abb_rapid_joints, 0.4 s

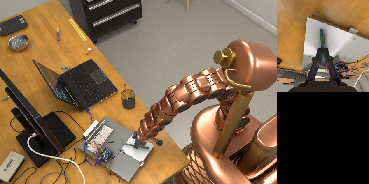R joints -70 10 -7 30 5 4 30, 241 472 53, 23 22 -95, -70 72 0, 7. Torso joints 580. Camera -317 737 1356, 52 -29 -80, -55 -83 -6
MoveAbsJ [-70.3,10.1,-6.7,30.5,4.8,3.9,30.0], vmax, fine, tool0;
g_MoveTo 6.7;
Set_torso [580.2];

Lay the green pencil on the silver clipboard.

MoveAbsJ [-70.3,10.1,-6.7,30.5,4.8,3.8,29.9], vmax, fine, tool0;
g_MoveTo 29.9;
